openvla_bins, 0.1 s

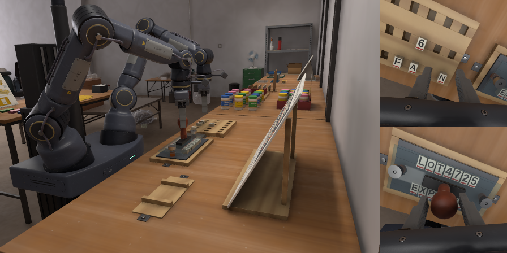R -27 -14 1022, 4 96 26, 5 26 -96, 48. L 64 -77 1231, 4 97 26, -9 26 -96, 38. Base. Camera 361, -4 -96 -26

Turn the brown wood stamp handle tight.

128 128 128 128 128 128 63 128 128 128 128 128 128 88 128 128 128
